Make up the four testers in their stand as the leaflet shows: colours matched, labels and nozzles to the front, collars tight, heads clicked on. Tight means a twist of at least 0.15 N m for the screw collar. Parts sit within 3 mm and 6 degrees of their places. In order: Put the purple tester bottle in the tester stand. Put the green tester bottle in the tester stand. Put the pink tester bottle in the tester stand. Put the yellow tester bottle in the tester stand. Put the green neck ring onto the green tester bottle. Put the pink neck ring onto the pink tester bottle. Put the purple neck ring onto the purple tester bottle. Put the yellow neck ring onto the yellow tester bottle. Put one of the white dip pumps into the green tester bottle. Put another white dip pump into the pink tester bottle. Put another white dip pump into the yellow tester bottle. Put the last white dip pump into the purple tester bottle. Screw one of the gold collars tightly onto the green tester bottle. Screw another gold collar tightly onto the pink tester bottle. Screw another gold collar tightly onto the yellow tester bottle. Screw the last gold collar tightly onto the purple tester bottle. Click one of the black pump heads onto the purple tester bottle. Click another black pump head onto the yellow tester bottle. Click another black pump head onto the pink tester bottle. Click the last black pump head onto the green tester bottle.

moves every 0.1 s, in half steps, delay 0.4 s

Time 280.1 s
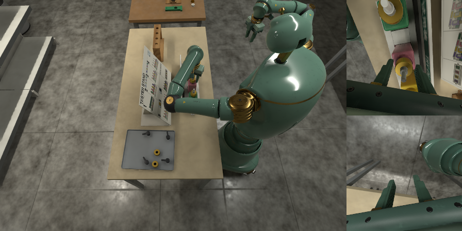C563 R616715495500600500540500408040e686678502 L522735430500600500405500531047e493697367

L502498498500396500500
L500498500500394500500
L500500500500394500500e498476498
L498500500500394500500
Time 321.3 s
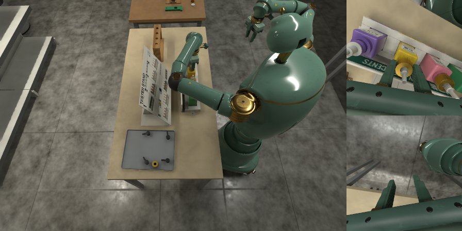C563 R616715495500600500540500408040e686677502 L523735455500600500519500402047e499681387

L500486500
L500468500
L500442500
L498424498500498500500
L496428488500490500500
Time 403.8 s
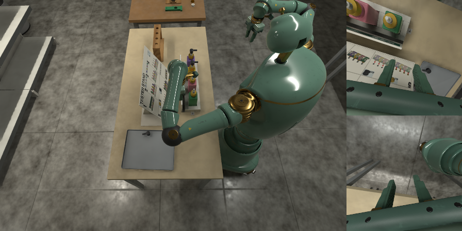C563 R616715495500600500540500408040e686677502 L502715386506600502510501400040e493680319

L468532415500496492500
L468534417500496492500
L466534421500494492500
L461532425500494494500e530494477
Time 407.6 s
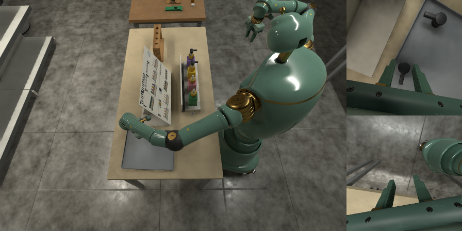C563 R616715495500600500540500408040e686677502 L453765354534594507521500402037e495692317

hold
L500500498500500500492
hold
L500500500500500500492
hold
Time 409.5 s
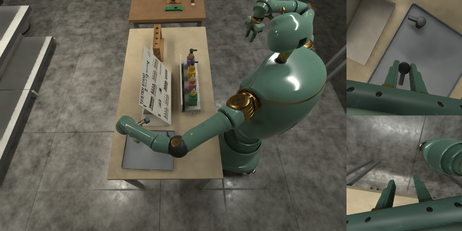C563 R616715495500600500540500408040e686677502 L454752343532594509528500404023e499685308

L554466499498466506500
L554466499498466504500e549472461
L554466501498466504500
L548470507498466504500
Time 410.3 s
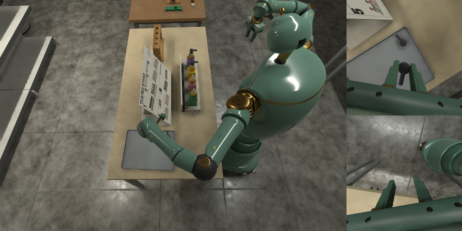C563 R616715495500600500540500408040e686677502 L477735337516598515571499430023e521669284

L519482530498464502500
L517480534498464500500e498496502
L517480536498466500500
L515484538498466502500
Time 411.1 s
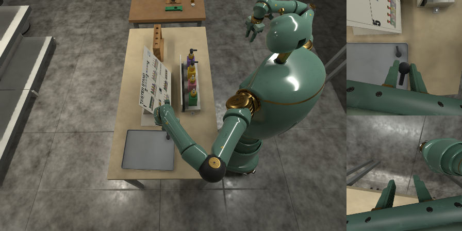C563 R616715495500600500540500408040e686677502 L488726349504599515597499477023e527662281

L511484540500464502500e472512515
L511484540502464502500
L511482538502464502500
L511484538502464502500
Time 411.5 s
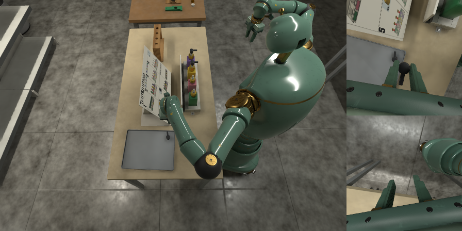C563 R616715495500600500540500408040e686677502 L491723357499599515600500504023e523661283

L509486538502464502500
L511486538502464500500
L513486538504466500500
L515488538504466502500
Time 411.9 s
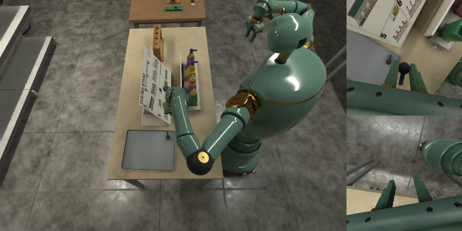C563 R616715495500600500540500408040e686677502 L494720366493599515595502531023e517664287

L515488538504464502500
L513488540504464502500
L513486542504464502500
L517488548504464502500
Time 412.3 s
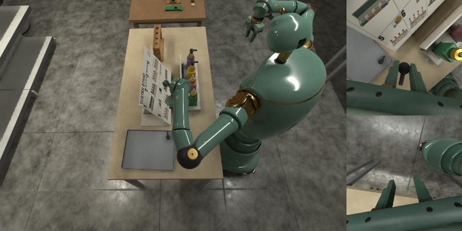C563 R616715495500600500540500408040e686677502 L496717375488598514583502555023e509671294

L521490556504464504500
L527490563504466504500e462490591
L531488567504466504500e466466593
L537492575504466504500e474450603
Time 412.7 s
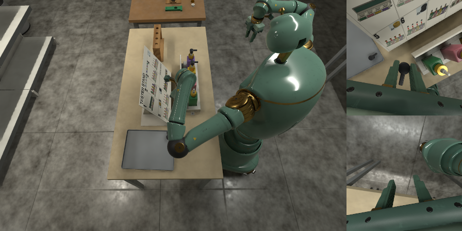C563 R616715495500600500540500408040e686677502 L499714384483598513565501576023e499685307

L542498583502466504500e482438612
L546498585502466504500e494428616
L548496585504466504500e508424614
L546494585506466506500e522416608
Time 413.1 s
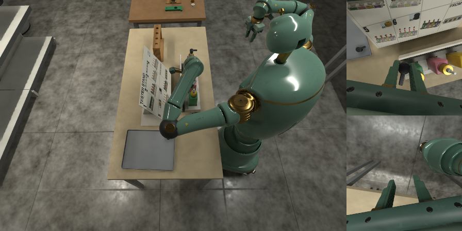C563 R616715495500600500540500408040e686677502 L505712399476597510543501590023e490683328

L542496581506468506500e534418601
L537502565506474504500
L527510545504484502500e529462555
L514514524502492500500
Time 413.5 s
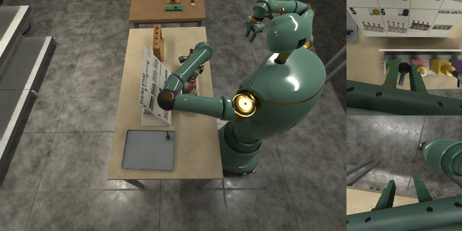C563 R616715495500600500540500408040e686677502 L515712417470595503518503598023e489668354

L504514512e508488510
L504514502502500498500
L504514498e502498502
L502516500
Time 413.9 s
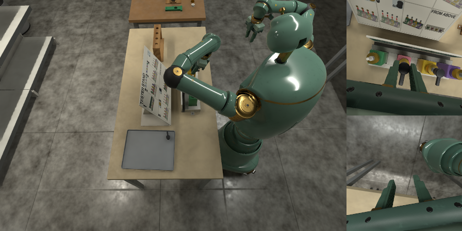C563 R616716495500600500540500408040e686677502 L521713430465594500501501600023e496654372

L500514500e504496504
L502512500
L502506498e504494502
L500504498
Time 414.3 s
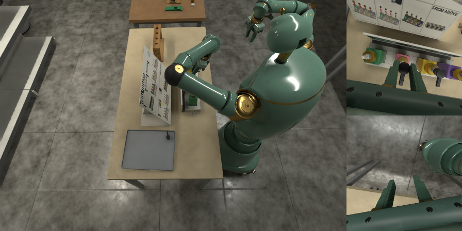C563 R616715495500600500540500408040e686677502 L522716431466594500501500600023e497652374

hold
hold
hold
Le504490500
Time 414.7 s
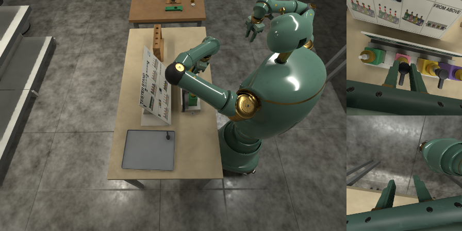C563 R616716495500600500540500408040e686677502 L522719431466594500501500600023e498651374

hold
L500500498e506488500
L500502498
L500502498
hold
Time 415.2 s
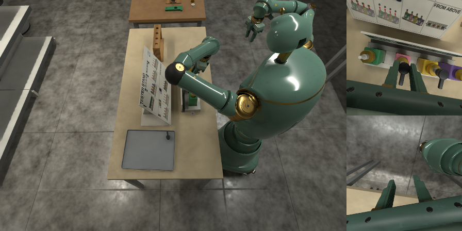C563 R616715495500600500540500408040e686677502 L522719431466594500501500600023e498650374

L502500500
L502500500
hold
hold
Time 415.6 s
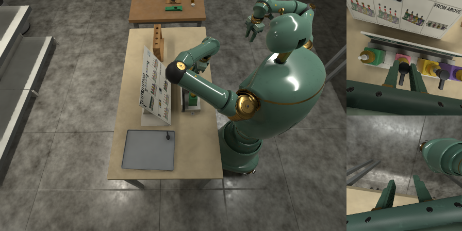C563 R616715495500600500540500408040e686677502 L522719431466594500501500600023e498649374

L500500498
hold
L500502500
L502502500
L500502500
L500504498
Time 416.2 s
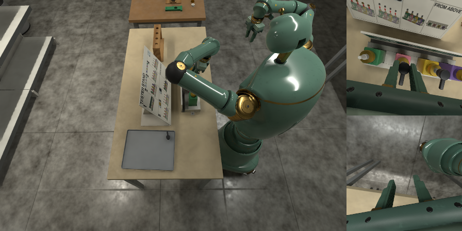C563 R616715495500600500540500408040e686677502 L522719430466594500501500600023e498649374

L500506498
L500508500
hold
hold
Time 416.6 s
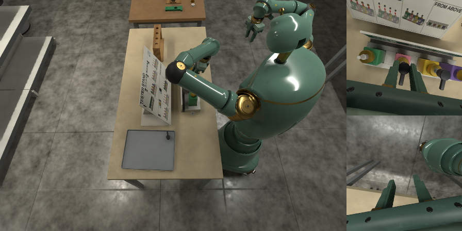C563 R616715495500600500540500408040e686677502 L522720431466594500501500600023e498649374

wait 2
L500504498
L500502498
L498498498
hold
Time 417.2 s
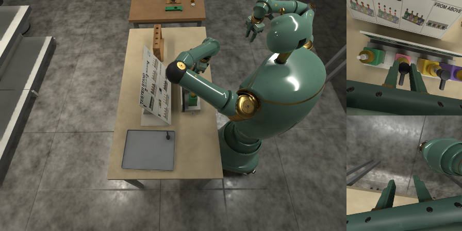C563 R616715495500600500540500408040e686677502 L522720431466594500501500600023e499649375

L500498498
L500496498
hold
hold
hold
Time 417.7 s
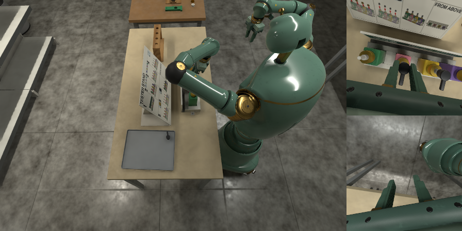C563 R616715495500600500540500408040e686677502 L522720430466594500501500600023e498649374

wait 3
L500500500
L500502500
L502504498
L502504498
hold
L502504500
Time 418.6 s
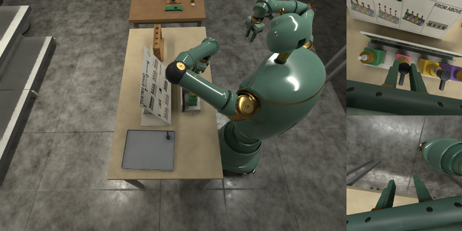C563 R616715495500600500540500408040e686677502 L522720430466594500501500600023e498649374

hold
hold
L500502498
hold
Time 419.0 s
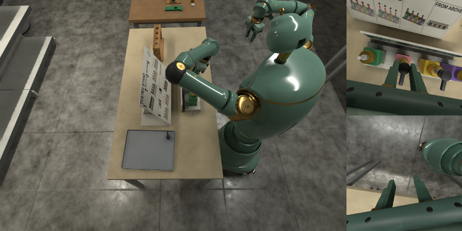C563 R616715495500600500540500408040e686677502 L522720430466594500501500600023e498649374

hold
L500502500500500500490
L500504500
hold
L500504500
L500506500
L500508500
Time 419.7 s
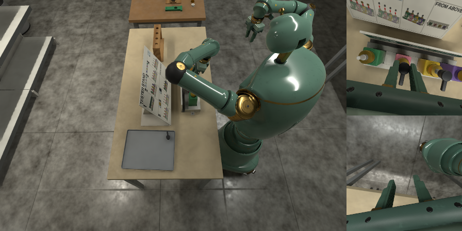C563 R616715495500600500540500408040e686677502 L522721430466594500501500600023e498650374

hold
hold
L498506500
hold
hold
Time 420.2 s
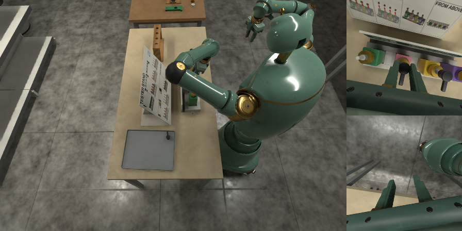C563 R616715495500600500540500408040e686677502 L522721430466594500501500600023e498650375

hold
L500508498
L500510498
L500510500
L498512500
L498514500
L500514500
L500514498
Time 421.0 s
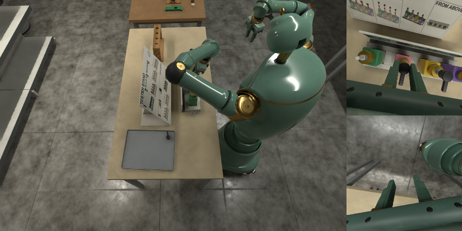C563 R616715495500600500540500408040e686677502 L522722430466594500501500600023e498650375

hold
hold
L498516500
hold
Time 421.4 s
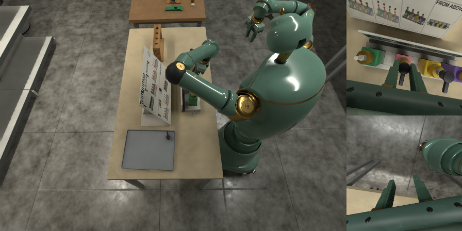C563 R616715495500600500540500408040e686677502 L522723431466594500501500600023e498651375

hold
hold
L498516498
hold
hold
L498518498
hold
L500520498
hold
L498522498
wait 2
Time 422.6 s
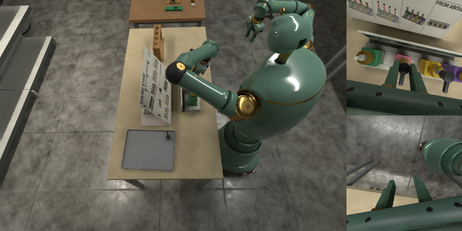C563 R616715495500600500540500408040e686677502 L522723430465594501501500600023e498651375

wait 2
L498520498
L500516498
L500510498
L500506498
L500500498
L500496498
L502492498
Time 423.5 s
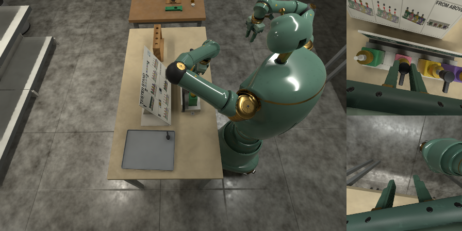C563 R616715495500600500540500408040e686677502 L522723430465594501501500600023e498651375

L502492500
L502494500
hold
hold
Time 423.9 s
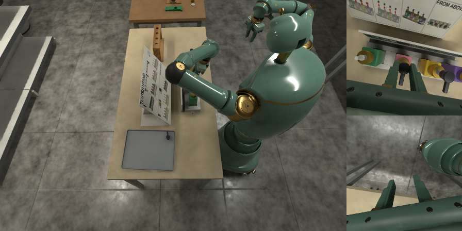C563 R616715495500600500540500408040e686677502 L522723430466594500501500600023e498651375

hold
L500500500
L498502500
L498504500
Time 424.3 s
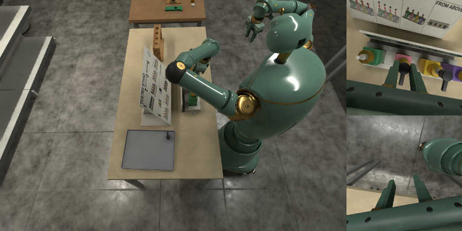C563 R616715495500600500540500408040e686677502 L522721430466594500501500600023e498650375

L500504498
L502504498
L500504500
L500504500
hold
L502504498
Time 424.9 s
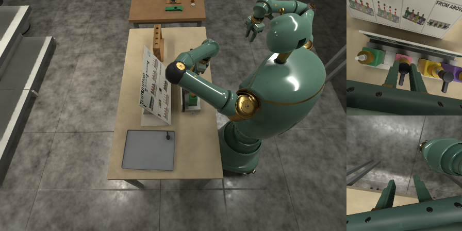C563 R616715495500600500540500408040e686677502 L522722430466594500501500600023e498650375

L502504498500500500517
hold
hold
hold
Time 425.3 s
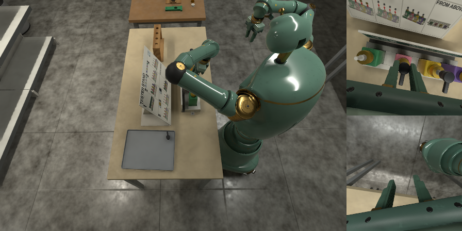C563 R616715495500600500540500408040e686677502 L522723430466594500501500600023e498651375

hold
L500498500
hold
hold
hold
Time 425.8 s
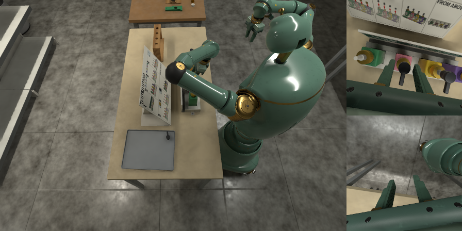C563 R616715495500600500540500408040e686677502 L522723430466594500501500600040e498651375

L500486498
L500468498
L496448492498504498500
L490438480496510496500
L483460466494518492500
L477488452490528490500
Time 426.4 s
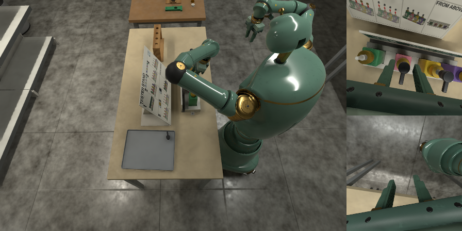C563 R616715495500600500540500408040e686677502 L522721430466594500501500600040e498650375

L473502445490532488500
L475502443490532488500
L477502444490532488500
L479504446492532488500
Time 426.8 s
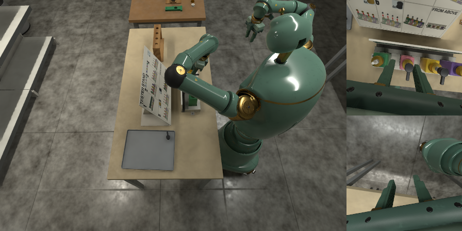C563 R616715495500600500540500408040e686677502 L519711425470595501512503599040e497645366

L477506446492532488500e487544430
L475504445492532488500
L475502445494532488500
L475500445496532490500
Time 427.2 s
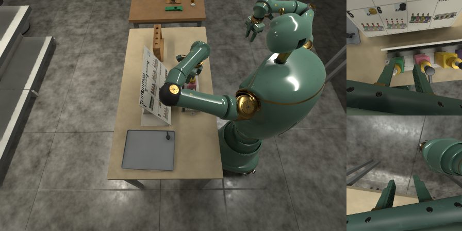C563 R616715495500600500540500408040e686677502 L514712413480598501537507593040e492652350

L477502444496532490500
L477506442496534488500
L473508435496534490500
L469512429496534492500
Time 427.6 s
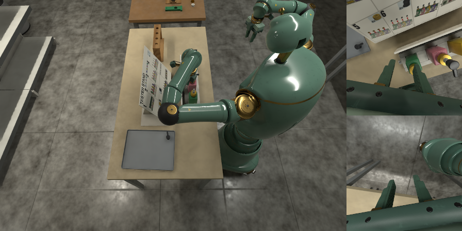C563 R616715495500600500540500408040e686677502 L508713401489599501559506580040e491661334

L470522421498532494500
L474532415498532496500
L476536409498530498500
L476538407500528500500
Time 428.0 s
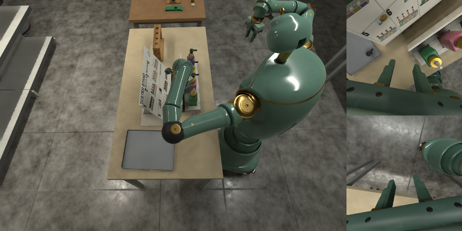C563 R616715495500600500540500408040e686677502 L502714387497600500579502562040e494668317

L476538411500528502500
L474540415498528502500
Re500502500 L472548423498526500500e557530453
L469558433498524500500
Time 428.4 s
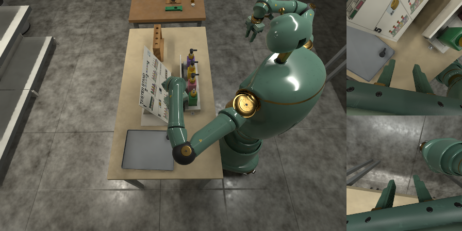C563 R616715495500600500540500408040e686677502 L496721368501600500591499542040e504676299

L467572455498518502500
L466580479500510502500
L470578499e490510510
L478570508500502502500
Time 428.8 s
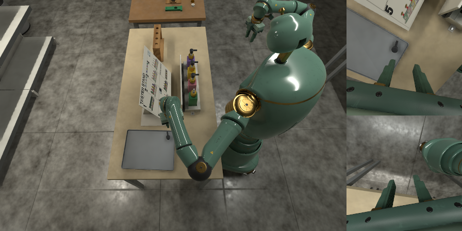C563 R616715495500600500540500408040e686677502 L491732350501600500598499522040e518682285

L488550510
L496534506
L498528504
L502526502
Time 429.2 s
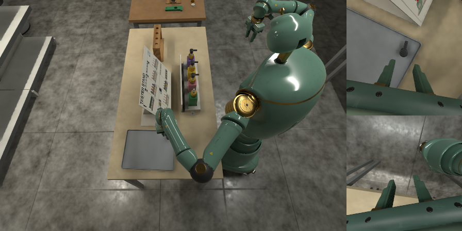C563 R616715495500600500540500408040e686677502 L484749346501600500599499515040e521685283

L502520502
L500512502
L500506500
hold
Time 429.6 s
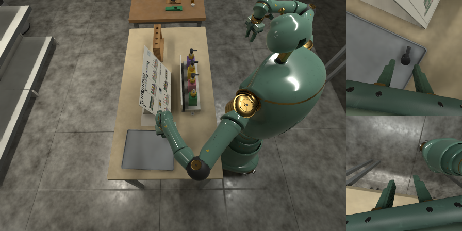C563 R616715495500600500540500408040e686677502 L483757347500600500599500515040e518685286

hold
hold
L502502500
L502506500
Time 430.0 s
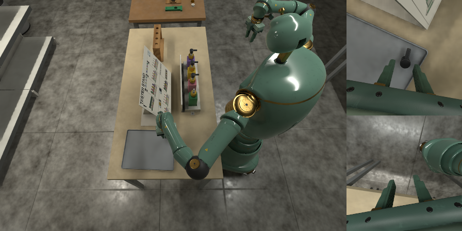C563 R616715495500600500540500408040e686677502 L483760347500600500599500515040e517685286

L502512500
L500518500
L502518500
L504518500e492490506
L502514500
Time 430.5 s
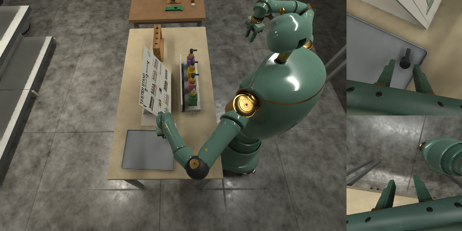C563 R616715495500600500540500408040e686677502 L483761347500600500599500515040e517685286

L502508500
hold
L500500498
L500500498500500500492
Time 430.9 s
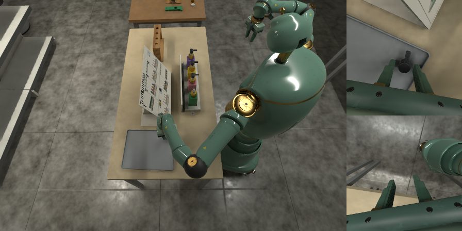C563 R616715495500600500540500408040e686677502 L483765347500600500599500515040e515683287

hold
L500498500500500500492
hold
L500500500500500500492
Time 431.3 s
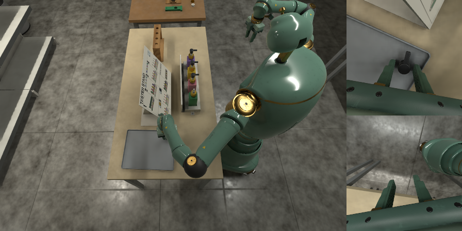C563 R616715495500600500540500408040e686677502 L484766347500600500599500515037e515683288

hold
hold
hold
L502484500500500500492
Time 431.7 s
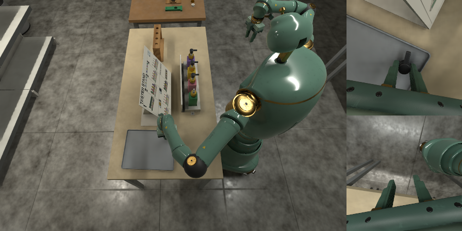C563 R616715495500600500540500408040e686677502 L484766347500600500599500515024e515683288

L502466500
L504444500500504500500
L508424500500510500500
L514412492500520498500
L518412486498530498500
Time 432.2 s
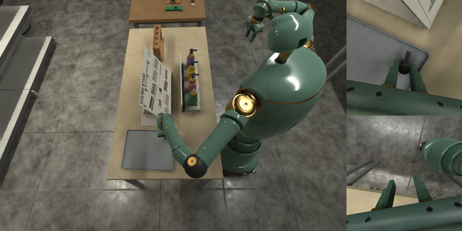C563 R616715495500600500540500408040e686677502 L484763347500600500599500515023e515683288

L520420490498534500500
L518430500498536500500
L518442512500536498500
L518452524500536498500e482498512
